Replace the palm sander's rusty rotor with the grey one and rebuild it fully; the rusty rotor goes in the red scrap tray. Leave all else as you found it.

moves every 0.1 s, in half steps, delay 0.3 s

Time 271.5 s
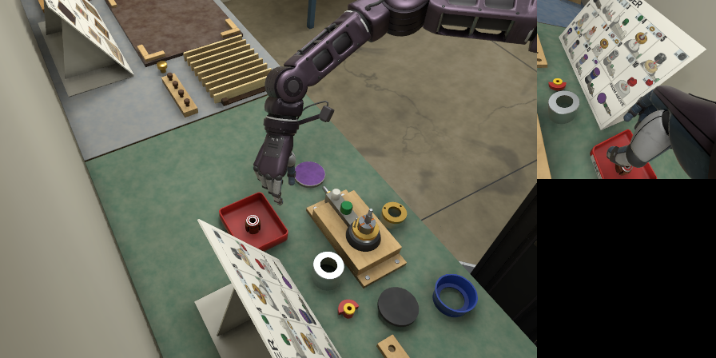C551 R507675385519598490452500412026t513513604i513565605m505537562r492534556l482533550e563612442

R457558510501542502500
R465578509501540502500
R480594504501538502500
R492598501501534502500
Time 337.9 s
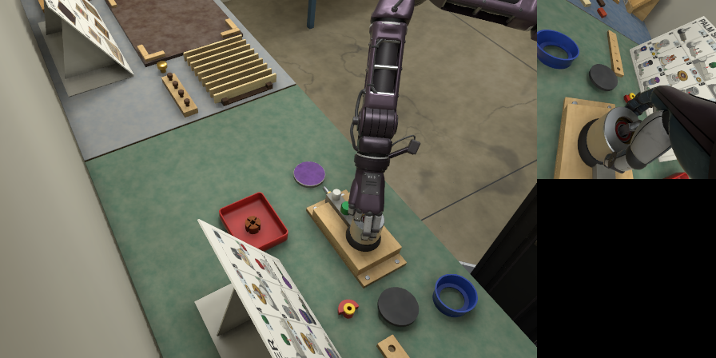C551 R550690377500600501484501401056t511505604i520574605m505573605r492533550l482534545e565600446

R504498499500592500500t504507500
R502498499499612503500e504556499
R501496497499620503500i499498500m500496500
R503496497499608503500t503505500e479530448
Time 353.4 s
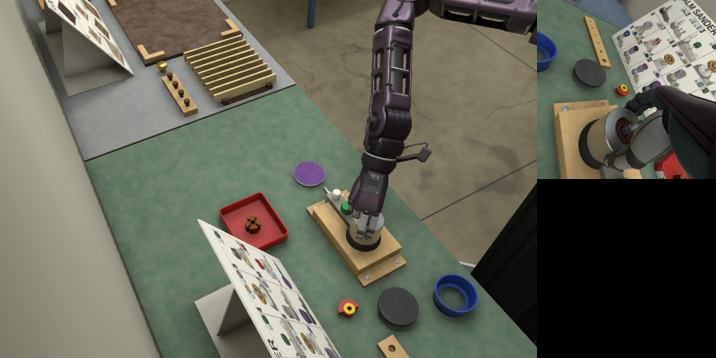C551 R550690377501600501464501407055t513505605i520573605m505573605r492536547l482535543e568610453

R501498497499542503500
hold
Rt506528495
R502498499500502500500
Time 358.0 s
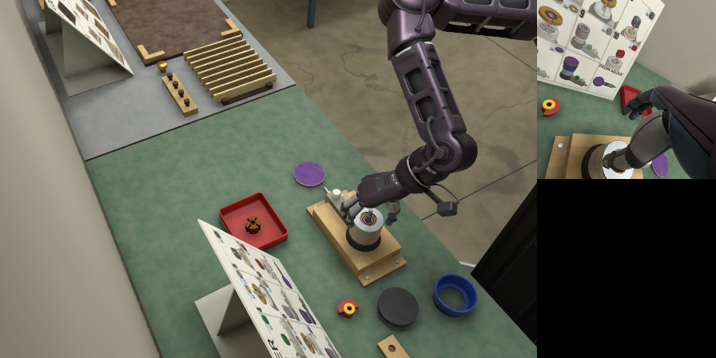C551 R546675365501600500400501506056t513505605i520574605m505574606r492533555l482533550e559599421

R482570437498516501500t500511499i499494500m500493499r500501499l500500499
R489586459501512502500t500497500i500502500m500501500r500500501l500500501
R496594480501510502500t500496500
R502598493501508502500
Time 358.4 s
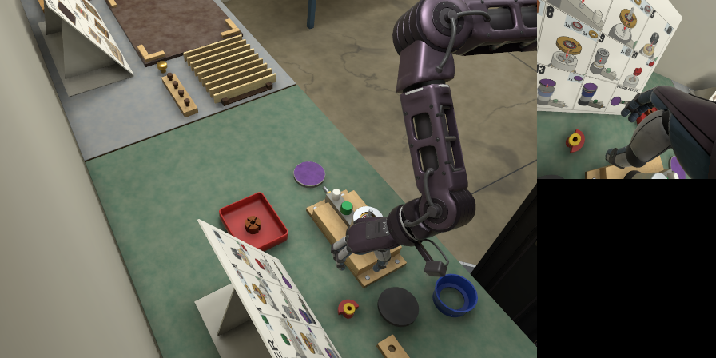C551 R539681343501600500402501520046t513511605i520569605m505570605r492534555l482533550e562602393

R504580501498506501500
R503546503
R503514501
hold
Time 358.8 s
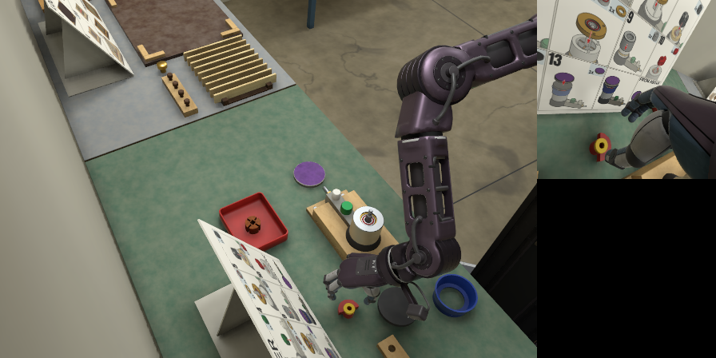C551 R538697338501600501403501526049t513509605i520571605m505570605r492534556l482533550e564613387

hold
hold
hold
R503518501
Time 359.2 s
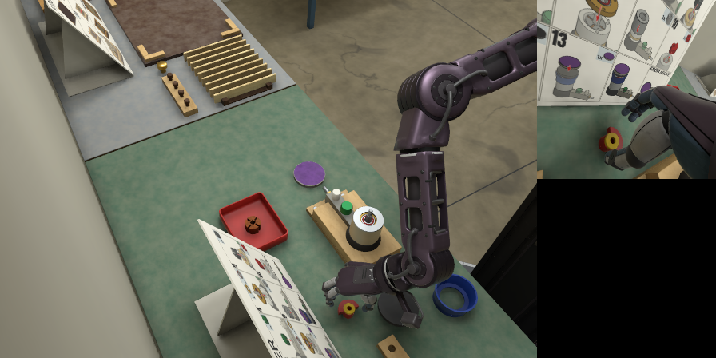C551 R538703339501600500404501527050t513508605i520571605m505571605r492534556l482533550e565618387

R503536501501498502500
R504540501501496502500e508542504
R502530499e506538506
R502518499
hold
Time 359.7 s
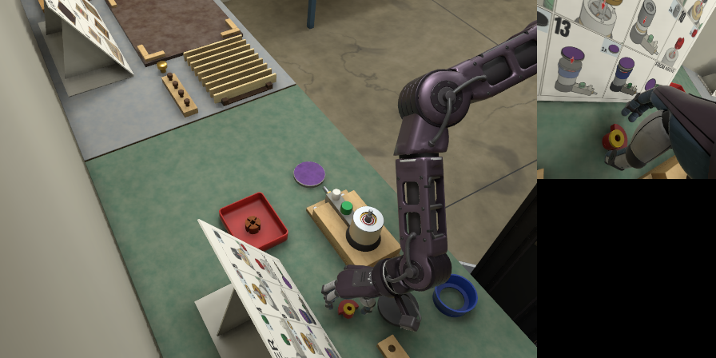C551 R538708339500600500403500525050t513508605i520571605m505571605r492534556l482533550e566623386

hold
Rt500505500i500495500m500495500
hold
Ri500495500m500495500
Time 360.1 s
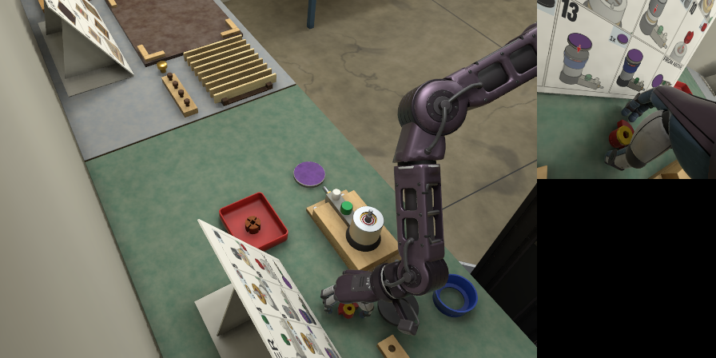C551 R538711339500600500403500525050t513508605i520571605m505571605r492534556l482533550e567626387

Rt500504500i500495500m500495500
Rt500504500i500495500m500495500
Rt500504500i500495500m500495500
Rt500504500i500494500m500495500
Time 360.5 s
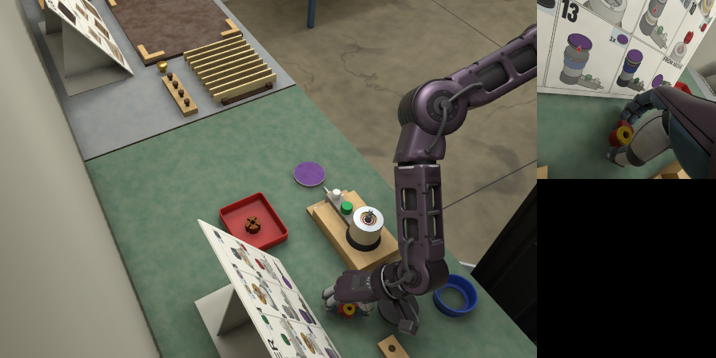C551 R538711339500600500403500525040t513512605i520566605m505565605r492534556l482533550e567626387

Rt500505500i500494500m500495500
Rt500505500i500494500m501500500
Rt500501500i500498500m500499500
Rt500507499i500496499m500496499r500500499l500500499
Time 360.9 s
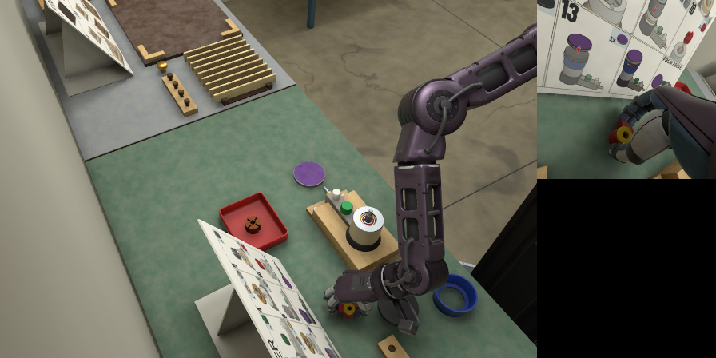C551 R538710339500600500403500525029t513517605i520558606m505559605r492534556l482533550e567626387

Rt501513497i499494498m500493498r500500497l501500498
Rt501512497m500494498
Rt501513497i499494498m500494498r500500497l501500498
Rl501500498
Rr500500498
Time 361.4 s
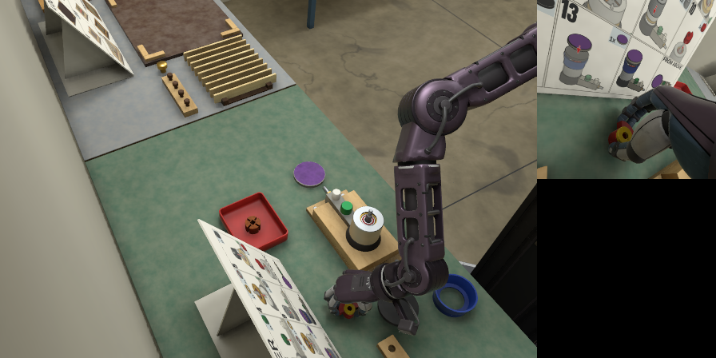C551 R538710339500600500403500525026t513518605i520556606m505558605r492534555l482533549e567626387

Rr500500498l500500498
hold
Rr500500498l500500498
hold
hold
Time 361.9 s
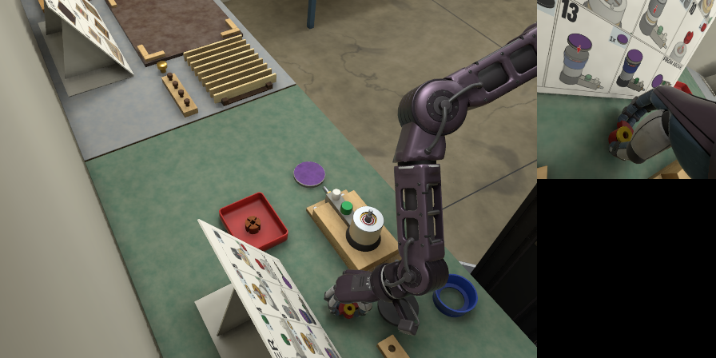C551 R538711339500600500403500525026t513519605i520557605m505558605r492533550l483533545e567626387

Rr499501498l500501499
R502490499
R502478499
R503452501500498500500
R504422501502496499500r500501499l500501499
R502394499502494499500t501513497m499493498e480420521
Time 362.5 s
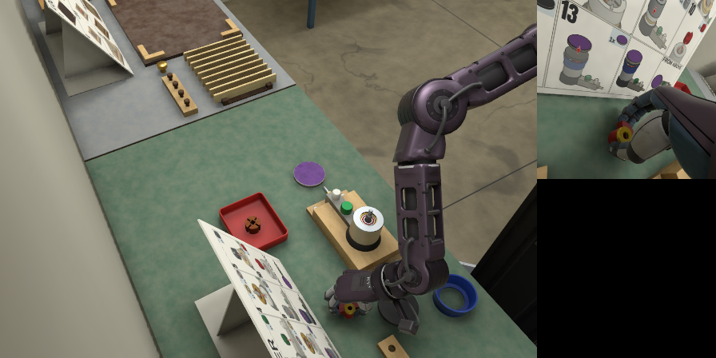C551 R538710339500600500403500525026t513519605i520556605m505558605r492534548l482534544e567626387

R501382497500494500500t501515496i499493498m499492497e485400511
R504380505500494500500t502517495i499492498r500501500
R509382516502494499500t502518495m500491497e497388522
R516398543502492499500t501517495e497396543
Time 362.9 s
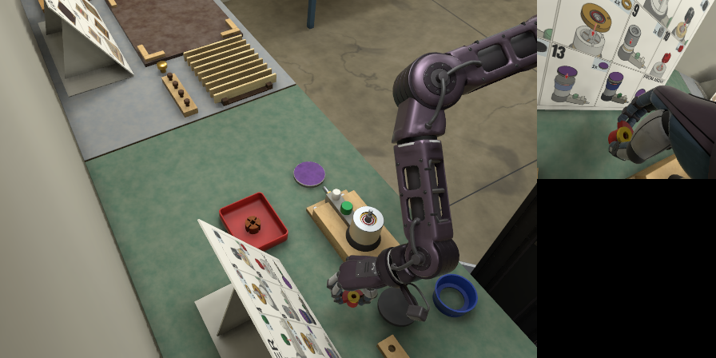C551 R538695339500600500403500522026t513519605i520556605m505558605r492535547l482535543e563617390

R524424574503490501500e495414569
R532458599502488499500e491448595
R533480611502488499500e492470601
R535496615504488499500e497482602
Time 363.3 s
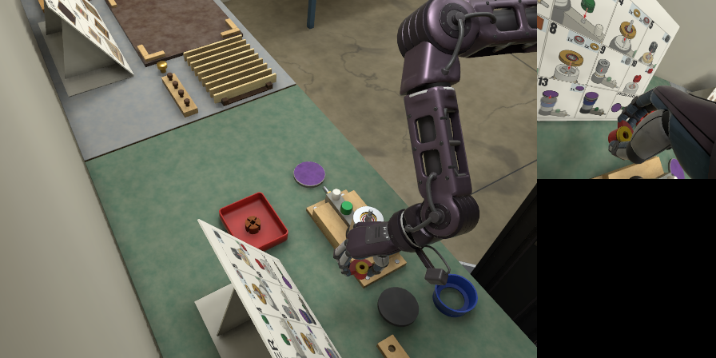C551 R540673346499600501401499517025t514520604i520557605m505558605r492536547l482535543e562592399

R537500614504488499500e503488606
R532508595502490499500e505500589
R523524564e502514558
R513530534502498499500
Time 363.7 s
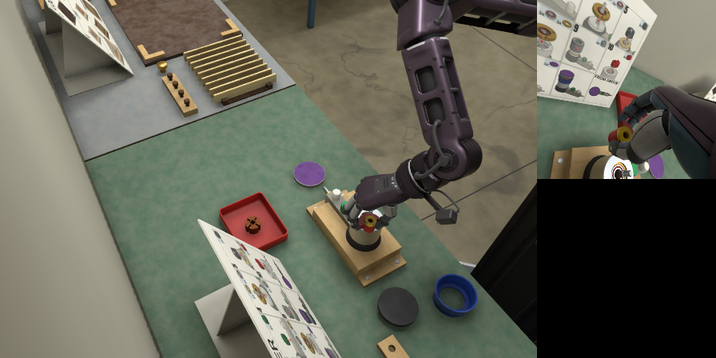C551 R545670365499600501400499509025t514520604i520557605m505558605r492536547l482535543e561588414

R506520511
R503506501
hold
hold
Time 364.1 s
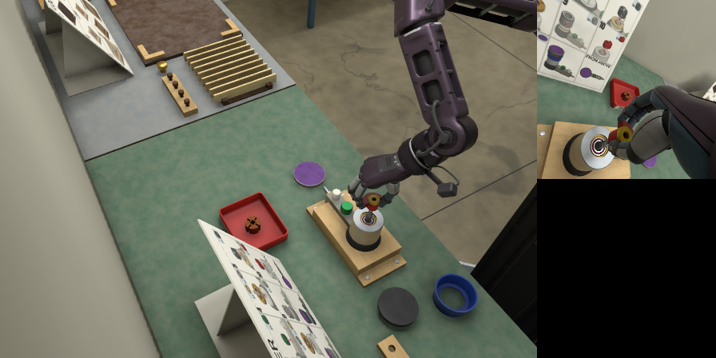C551 R549674377499600502400499506025t514520604i520557605m505558605r492536547l482535543e561590427

Rt499516496i499491498
R503500497500498500500
R503508495503492503500
R504516494508486504500
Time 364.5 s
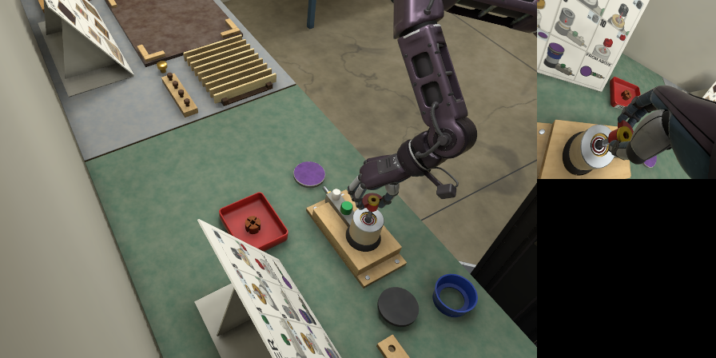C551 R549675377499600502400499506025t514520604i520557605m505558605r492536547l482535543e561590427

R503520497
R504520499503494501500
R502520499
R504522499
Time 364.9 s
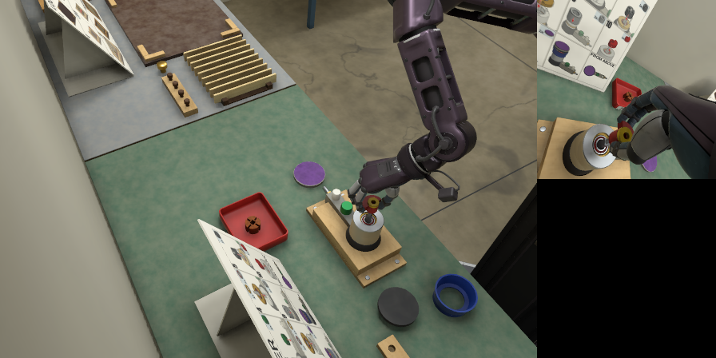C551 R549677376498600505400498500025t512519604i520556605m505558605r492536547l482535543e560592425

R504520499
R504520499
R502520499
R502520499t501517496e498512488
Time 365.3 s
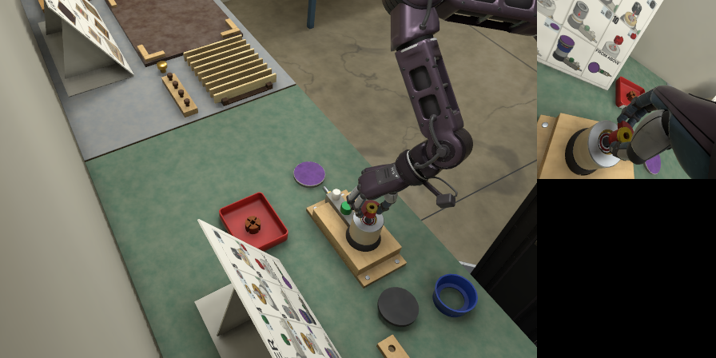C551 R549682376497600505400497499025t512519604i520556605m505558605r492536547l482535543e560595424

R504514499
hold
hold
hold
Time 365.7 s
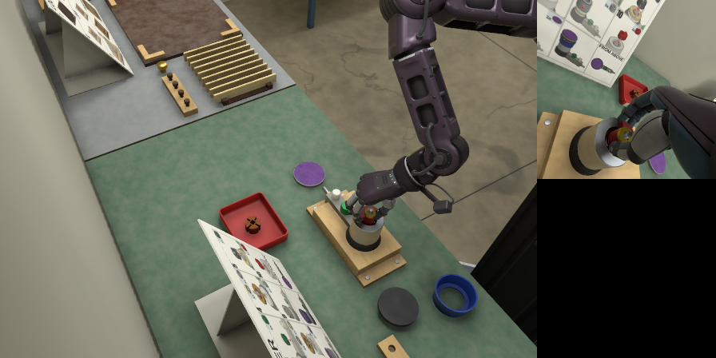C551 R549685376497600505400497499025t512519604i520556605m505558605r492536547l482535543e559597422

Rt501509498i499496499m500495498
Rt499500500i500499500m500499500
Rt500498500i500502500m500502500
Rt500496500i500504500m500504500
Rt500490500i500512500m500510500r500500501l500500501
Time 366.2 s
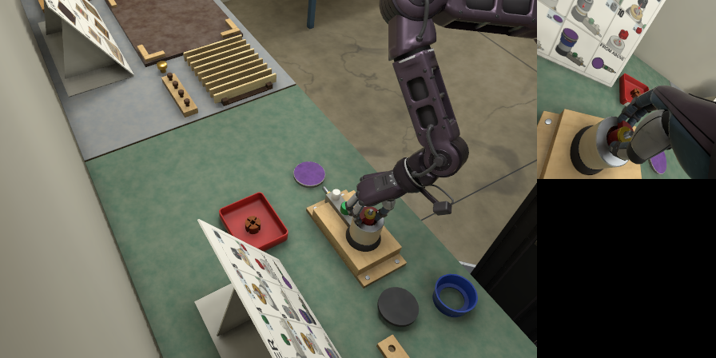C551 R549686376497600505400497499026t513519604i520556605m505559605r492536547l482535543e559597422

Rt500486500i500514500m500512500r500499504l501498502
Rt500487500i500510500m500508500r500499503l500498504
Rt501490499i500504499r500499505l500499503
Rt500499500r500499504
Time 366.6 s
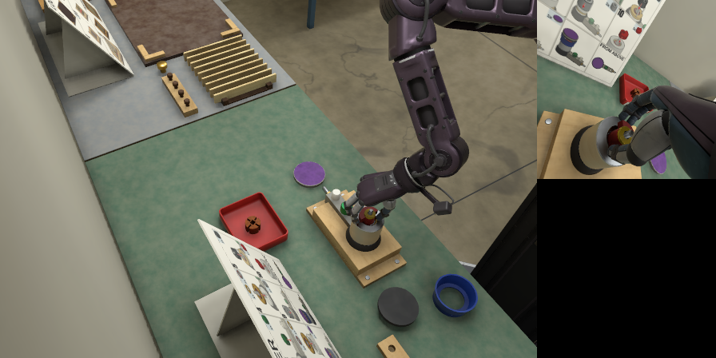C551 R549686376497600505400497499040t512513605i520565606m505566606r492536548l482535543e559597422

Rt500504500r500499504l500500501
R505476496t500492500i499513500m500514499r500500502l500500501
R512438492t500485499i499515500m500518500l500500501
R534426474500496500500r500500501l501500501e508450493
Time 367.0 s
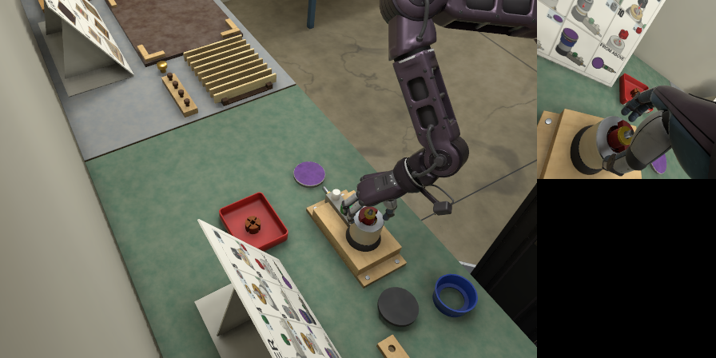C551 R549686376497600505400497499055t512504604i520572605m505571606r492534554l482533547e559597422

R566452451499492498500i500506499l501500501e504466453
R591484431499488498500i500503499l500500501e505472398
R601498421497486499500l500500502e516470367
R601500421497486499500e530466358
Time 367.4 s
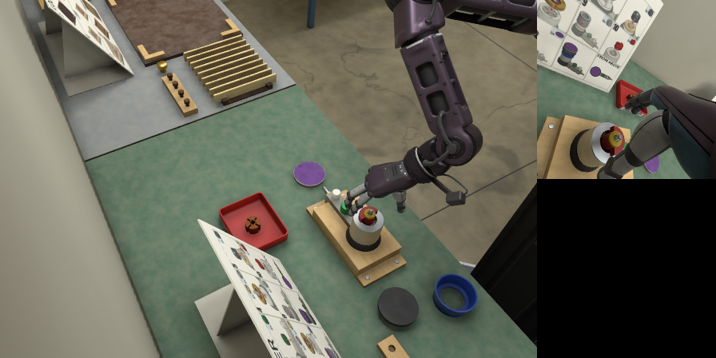C551 R553676373497600505400497497081t512490603i520586605m505589606r492534555l482533548e560592423

R601502423497486497500e539478366
R599512428497486497500e536506383
R594530432497486497500e535536394
R578554441497486497500e530558411
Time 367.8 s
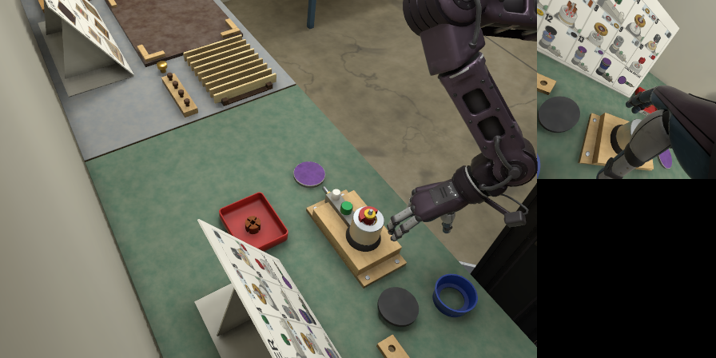C551 R574675357498600503401498487081t512489603i520589604m505589606r492534556l482533550e565585394

R556574457497488497500e526570429
R534590474497490499500
R515596489497492499500
R505580496
